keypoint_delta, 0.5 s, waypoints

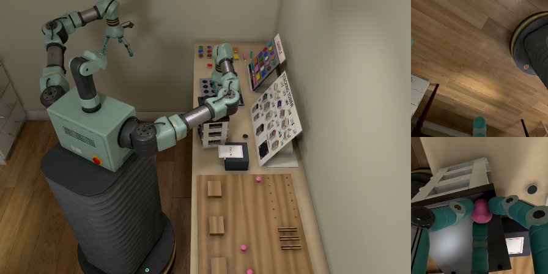R 96 1167 1355, 0 100 -1, 80 0 -60, 19, tips 0 -16 146, 17 10 146, -15 9 147. L -430 1083 1593, 0 100 0, 88 0 -48, 142, tips 0 82 147, 71 -41 147, -71 -41 147. Base. Camera 1391, 2 74 67, 100 -2 0

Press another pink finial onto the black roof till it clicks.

R503472494484500513517500489t500488500i508505500m491505500 L500500500 B500500500
